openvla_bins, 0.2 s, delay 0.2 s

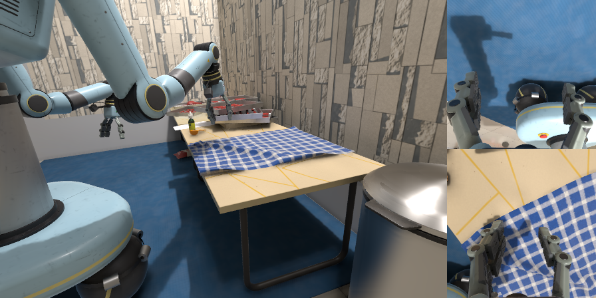R -7 -113 840, 21 84 50, 97 -13 -19, 50. L -511 -51 1040, -4 99 12, 88 9 -48, 104. Camera 582, -7 -94 -32

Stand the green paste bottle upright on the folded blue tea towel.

105 134 124 131 148 143 124 128 128 128 128 128 128 255
